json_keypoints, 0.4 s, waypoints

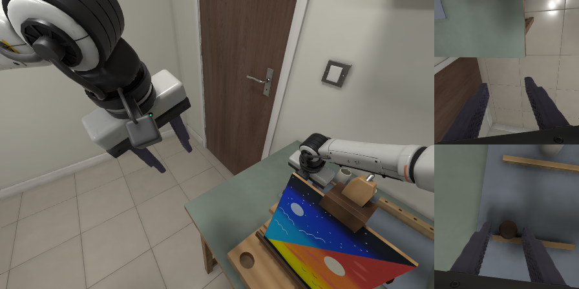R 640 -195 820, 26 -21 -94, -63 -78 0, 48. L 388 180 1122, 37 0 -93, -76 58 -30, 57. Base. Head 15 40. Camera 152 22 1378, 74 20 -64, 26 -97 0
{"right": {"points": [608.4, -169.1, 933.1, 661.8, -168.2, 820.3, 618.6, -221.3, 820.2]}, "left": {"points": [343.7, 180.4, 1233.7, 358.9, 202.3, 1110.5, 417.2, 157.4, 1133.9]}, "base": [0.0, 0.0, 0.000], "head": [0.262, 0.697]}

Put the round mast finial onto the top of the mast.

{"right": {"points": [613.2, -173.1, 917.7, 666.7, -172.2, 805.0, 623.5, -225.3, 804.9]}, "head": [0.261, 0.697]}
